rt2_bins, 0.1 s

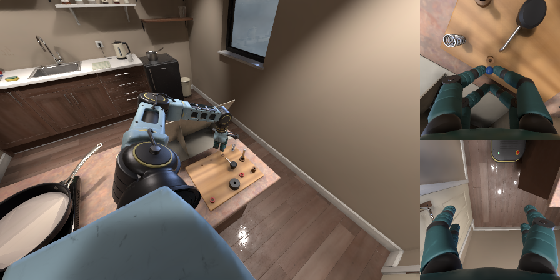R 485 -240 1285, 0 0 -100, 0 100 0, 112, tips 19 -66 131, 19 66 131, -19 66 131, -19 -66 131. L 430 491 985, 1 0 -100, -82 -57 -1, 9, tips 18 12 131, 19 -14 131, -19 -6 130, -19 6 130. Base. Head 58 45. Camera 97 70 1579, 37 60 -71, 85 -53 0

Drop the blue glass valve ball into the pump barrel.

0 128 128 128 128 128 128 0 128 128 128 128 128 128 128 128 128 128 128 128 123 128 139 128 128 128 255 128 128 128 128 128 128 128 128 128 128 128 128 128 128 128 128 128
